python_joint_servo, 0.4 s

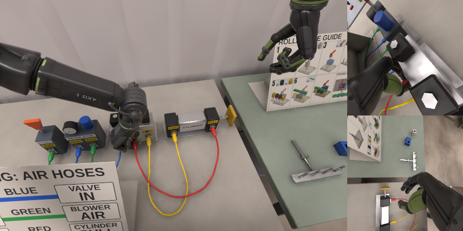R joints 127 46 -114 93 -68 102 -22, 474 -259 334, 20 42 -88, -40 -79 -47, 26, tips 15 26 124, 24 67 125, 6 67 125, -10 40 66, -21 39 60. L joints 101 23 -127 108 -89 75 -3, 393 132 57, -1 -31 -95, 10 -95 31, 14, tips 14 -32 125, 23 -62 125, 5 -60 125, -10 -43 55, -22 -42 51. Torso joints 461. Base. Camera 98 -3 602, 61 -1 -79, -2 -100 0
right.servo_j([2.215, 0.801, -1.986, 1.625, -1.188, 1.773, -0.375])
right.gripper.move(0.026)
right.move_thumb(0.015, 0.026, 0.124)
right.move_index(0.024, 0.067, 0.125)
right.move_middle(0.006, 0.067, 0.125)
right.move_ring(-0.010, 0.040, 0.066)
right.move_little(-0.021, 0.039, 0.060)
left.servo_j([1.756, 0.405, -2.225, 1.893, -1.562, 1.301, -0.054])
left.gripper.move(0.014)
left.move_thumb(0.014, -0.032, 0.125)
left.move_index(0.023, -0.062, 0.125)
left.move_middle(0.005, -0.060, 0.125)
left.move_ring(-0.010, -0.043, 0.055)
left.move_little(-0.022, -0.042, 0.051)
torso.move(0.461)
base.move(0.000, 0.000, 0.000)

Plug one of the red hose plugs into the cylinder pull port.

right.servo_j([2.218, 0.804, -1.986, 1.629, -1.187, 1.773, -0.373])
right.move_thumb(0.015, 0.027, 0.124)
left.servo_j([1.754, 0.405, -2.228, 1.938, -1.580, 1.296, -0.006])
left.gripper.move(0.021)
left.move_thumb(0.014, -0.029, 0.125)
left.move_index(0.023, -0.064, 0.125)
left.move_middle(0.005, -0.065, 0.126)
left.move_ring(-0.010, -0.044, 0.055)
base.move(0.000, 0.000, 0.001)
